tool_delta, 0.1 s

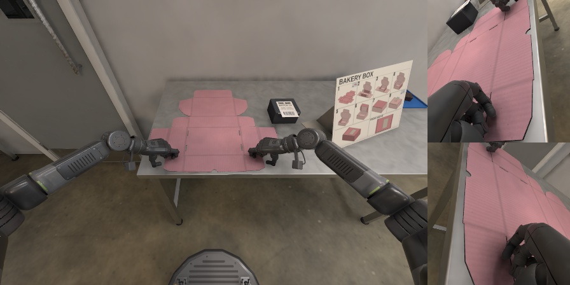R 194 597 406, -10 99 5, -90 -12 41, 26, tips 16 19 106, 16 75 108, 6 44 74, -10 40 66, -21 39 60. L -192 597 400, 11 99 5, -90 12 -43, 26, tips 16 -18 106, 16 -75 108, 6 -44 74, -10 -40 66, -22 -39 60. Base. Head 0 48. Camera 1396, 0 76 65, 100 0 0

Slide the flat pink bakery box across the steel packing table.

R503506502500500500501t502500501i500499500m500500500r500501500l501500500 L502494501500500500499t500499500i500500500m500500500r500500500l500500500 B500500500 E499499
